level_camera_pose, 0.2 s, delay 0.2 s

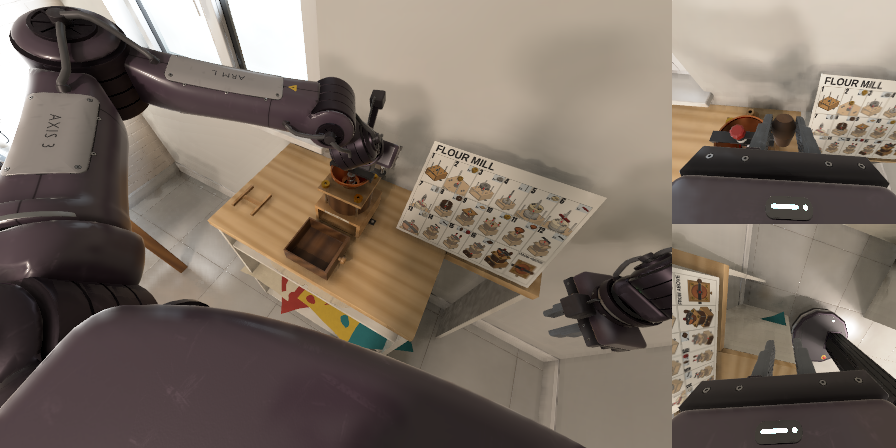R 426 502 104, -1 100 0, -18 0 -98, 26. L 114 393 483, 41 59 70, 86 0 -51, 32. Base. Head 20 56. Camera 713, 0 83 56, 100 0 0
R607625276499600500482500402026 L528598371541559570586500449032 B500500500 E500500

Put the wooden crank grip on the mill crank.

L528599371540556572587501451021
